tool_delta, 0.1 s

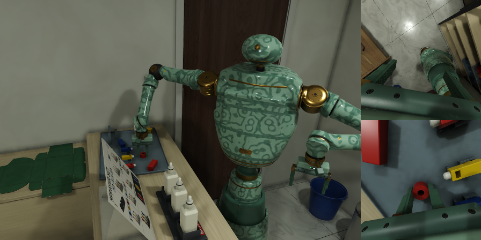R -198 824 1292, 0 100 0, -99 0 -13, 33. L 526 703 877, 0 100 0, -90 0 43, 110. Base. Camera 1694, 1 42 91, 100 -1 0

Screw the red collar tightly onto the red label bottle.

R500500497500500500468 B500500500
